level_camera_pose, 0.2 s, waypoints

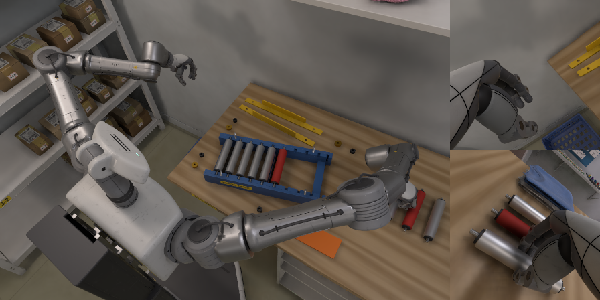R 485 1081 510, 0 100 0, 81 0 -59, 26, tips 15 29 134, 26 71 135, 7 72 135, -11 46 60. L -268 881 1025, 0 100 0, -60 0 -80, 30, tips 15 -27 134, 26 -74 135, 7 -74 135, -11 -43 71. Base. Camera 1103, -10 80 59, 99 12 0
R621770378500600500581500441026t500500500i500500500m500500500r500500500 L433720506500600500440500420030t500500500i500500500m500500500r500500500 B500500500

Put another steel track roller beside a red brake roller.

R621770377500600500581500441013t500500501i500501500m500501500 L433720506500600501440500420031t500500499r500499499 B501500500
